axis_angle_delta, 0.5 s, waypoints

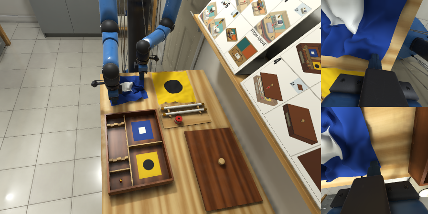R 598 -253 816, 0 0 -100, 100 -4 0, 0. L 427 -69 817, 0 1 -100, -100 4 0, 0. Base. Camera 1244 -258 1619, -56 25 -79, 24 96 13

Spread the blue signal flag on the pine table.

right position: 0.1 0.0 -0.5; rotation: -0.34 -0.94 -0.01 0.1
left position: 0.0 0.1 -0.5; rotation: -0.64 -0.77 0.03 0.1
base: 0.0 0.0 0.0
